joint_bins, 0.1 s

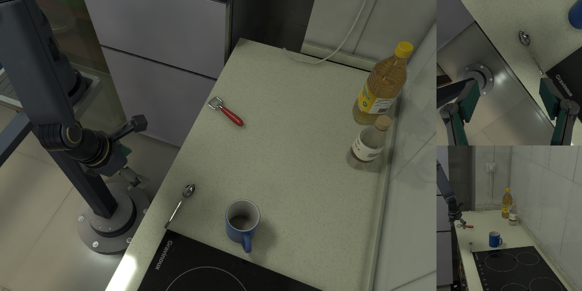R joints 30 18 -11 131 40 44 52, 388 -119 983, 20 34 -92, 82 -57 -3, 78. Camera 691 -399 1656, -19 50 -84, 93 37 1

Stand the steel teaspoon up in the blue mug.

138 153 136 110 135 135 111 101
